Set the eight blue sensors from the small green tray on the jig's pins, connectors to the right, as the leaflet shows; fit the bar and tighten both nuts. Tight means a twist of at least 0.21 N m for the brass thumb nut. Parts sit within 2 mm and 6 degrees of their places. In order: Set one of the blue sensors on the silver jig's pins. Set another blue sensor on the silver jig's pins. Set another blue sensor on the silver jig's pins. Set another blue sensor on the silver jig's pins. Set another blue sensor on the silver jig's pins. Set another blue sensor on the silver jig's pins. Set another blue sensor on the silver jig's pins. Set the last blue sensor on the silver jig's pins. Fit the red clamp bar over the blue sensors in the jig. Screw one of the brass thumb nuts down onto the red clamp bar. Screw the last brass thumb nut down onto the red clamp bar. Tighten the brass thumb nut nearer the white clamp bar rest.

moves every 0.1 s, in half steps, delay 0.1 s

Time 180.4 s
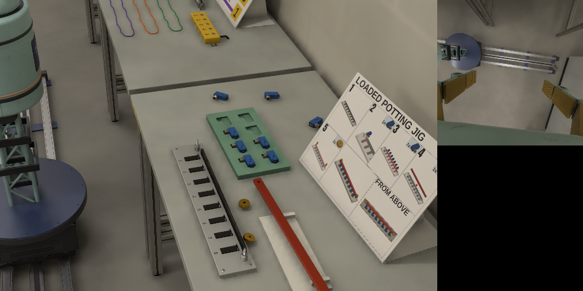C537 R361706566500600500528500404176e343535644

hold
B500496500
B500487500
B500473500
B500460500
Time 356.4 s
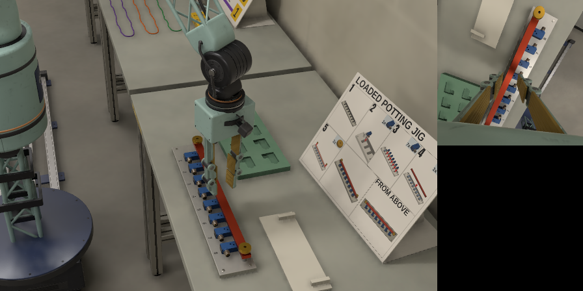C537 R511751545500600501419500442043e445582596

R522500418496426498500
R523502419496426498500
R523502419496428498500
R523502419498428497500
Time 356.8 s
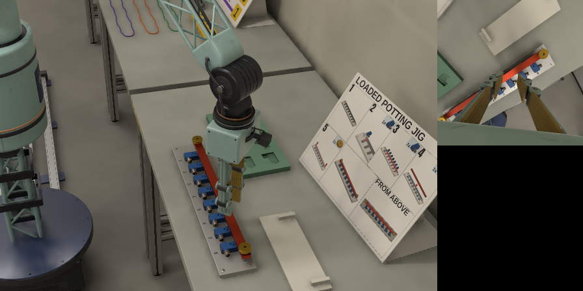C537 R516751527500600501461501408043e445592587

R524500421498426497500
R521502421496428498500
R521504423496430498500
R519512434496442498500
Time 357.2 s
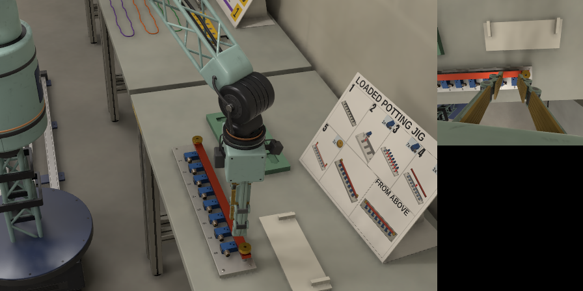C537 R520751510499600501515501401043e446603578

R516520448496454498500
R510528469496470498500
R506532484496486498500
R504526495498496497500
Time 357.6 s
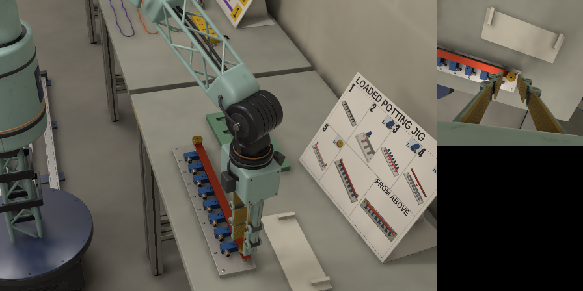C537 R523756501499600501544501410043e448615572

R503514501498500497472
hold
hold
R500500500
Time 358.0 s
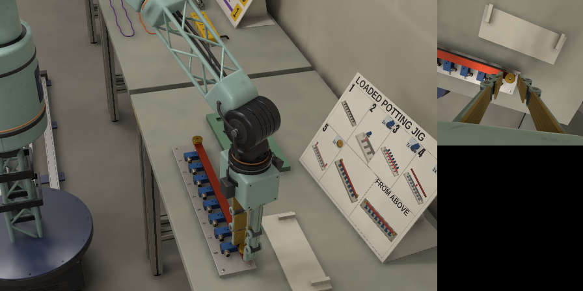C537 R523758500501600500544500410033e448616572

hold
hold
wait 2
R500500500500534500500
R500500500501570502500
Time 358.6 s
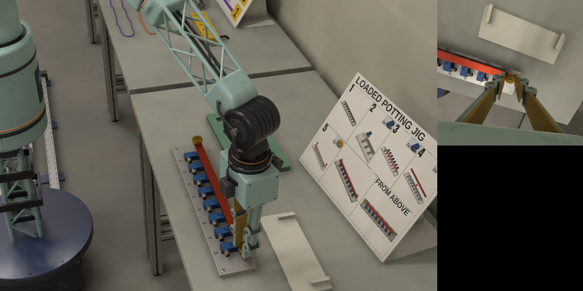C537 R523758501501600500544500410029e448616572

R500500500501584502500
R500500500500582500500
R499500498500582500500
R501500497500584500500
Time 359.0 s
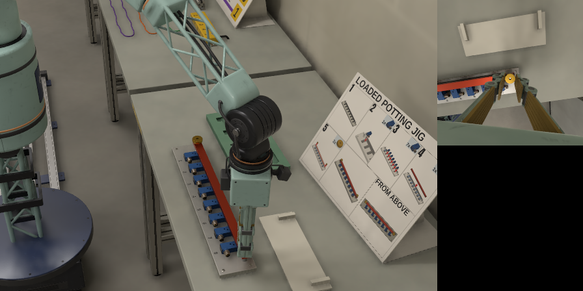C537 R523758501500600500490500401029e448617572

R501500497500584500500
R499500498499582498500
R501500497499582498500
R501500497500584500500
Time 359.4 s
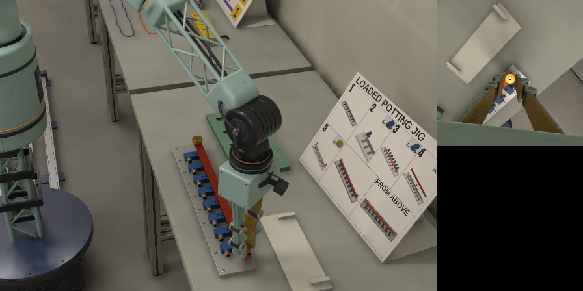C537 R523758501500600500433500425029e448617572

R501500497502584499500
R499500498500584500500
R498500497500582500500
R498500497500582500500
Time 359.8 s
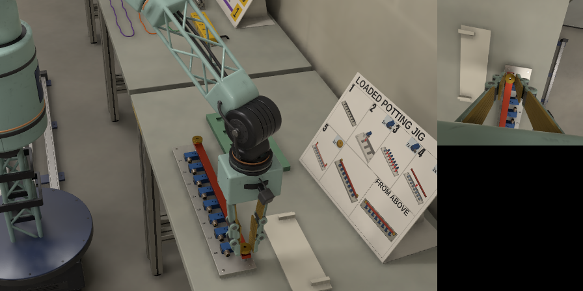C537 R523759501500600500402500479029e448617572

R498500497500584500500
R498500497498584501500
R498500497498584501500
R497500499500586500500
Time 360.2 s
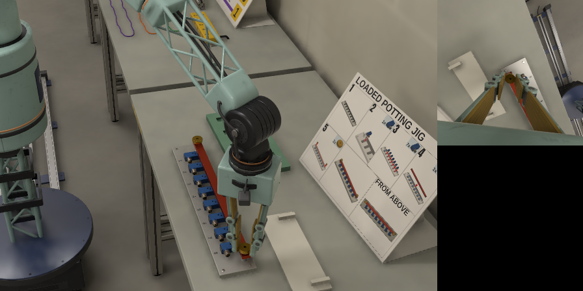C537 R523759501500600500408500539029e448617572

R500500500500584500500
R500500500500584500500
R500500500500586500500
R500500500500580500500
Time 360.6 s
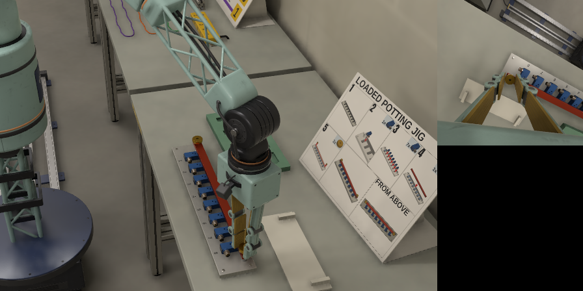C537 R523759500500600500448500586030e448617572

R502498499500550500500
hold
R502500499500504500500
hold
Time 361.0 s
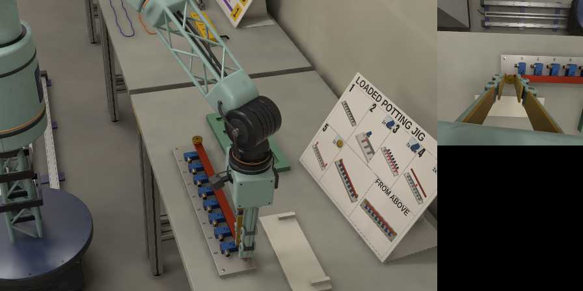C537 R523759501500600500483500599028e448617572

hold
R502500499500530500500
R502500499500554500500
R502500499500542500500
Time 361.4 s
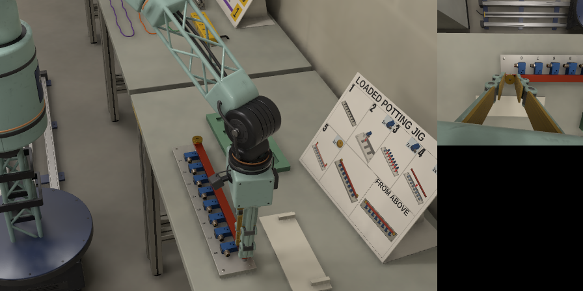C537 R523759501500600500491500600029e448617572

R502500499499516498500
hold
hold
R499500498500500500517
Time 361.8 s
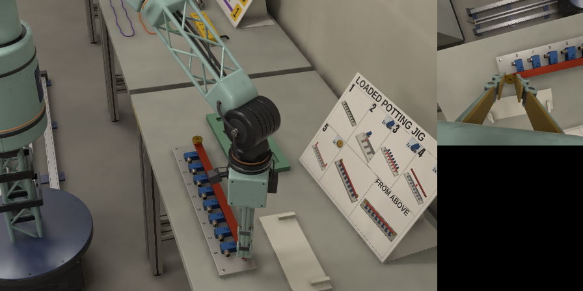C537 R523759501501600500510500599029e448617572

hold
hold
hold
hold
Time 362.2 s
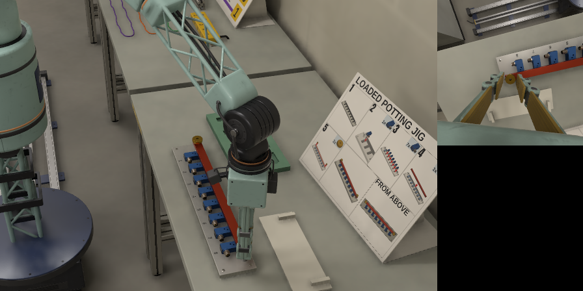C537 R523759500501600500510500599045e448616572

hold
R500498500
R500494500
R500484500
R500460500
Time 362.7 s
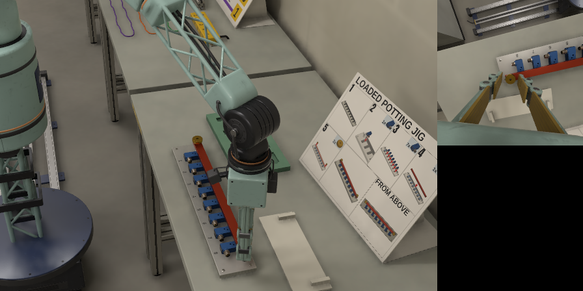C537 R523758500501600500510500599046e448616572

R496434498
R486408497
R477400494
R470406491501500502500
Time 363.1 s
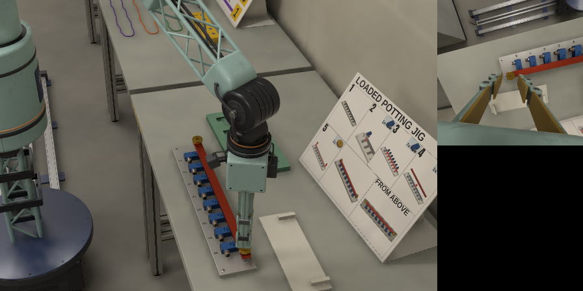C537 R521743500501600499510500600046e443604575

R472426490
R479458495
R489480498
R496494498
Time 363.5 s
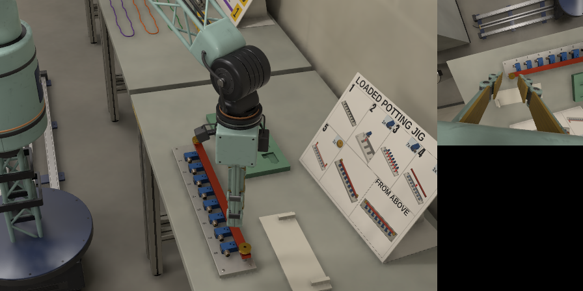C537 R516729499501600499510500599046e439597575

hold
hold
hold
hold
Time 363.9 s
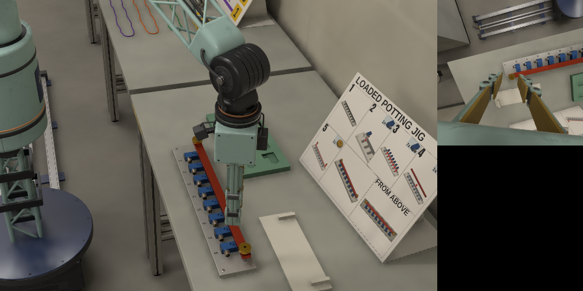C537 R516728498501600500510500599046e439597575

hold
hold
hold
hold
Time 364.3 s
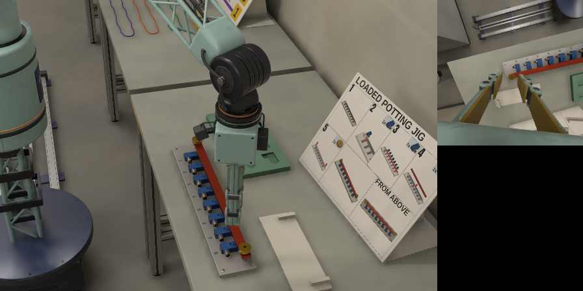C537 R516729498500600500510500599046e439597575

hold
hold
hold
hold
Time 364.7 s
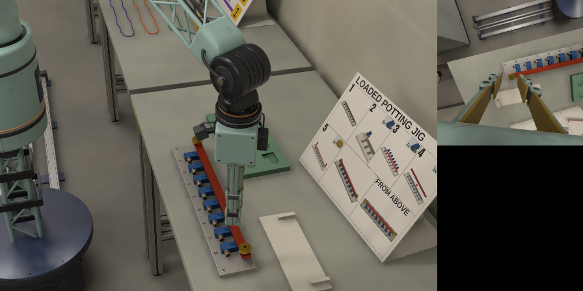C537 R516729498500600500510500599046e439597575

done
